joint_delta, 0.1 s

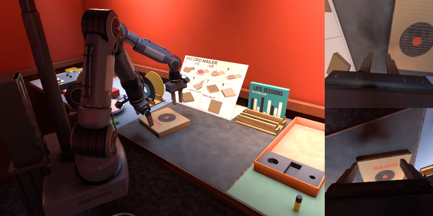R joints -62 36 -14 120 -22 22 59, 323 87 99, 26 21 -94, -21 97 16, 104. L joints -2 43 1 82 -25 56 116, 559 202 83, 5 0 -100, -99 -16 -5, 32. Torso joints 530. Base. Camera 27 -864 623, 34 83 -43, 91 -41 -6

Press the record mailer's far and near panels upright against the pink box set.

R510446496539491460487500 L490421474603456381529527 B500500500
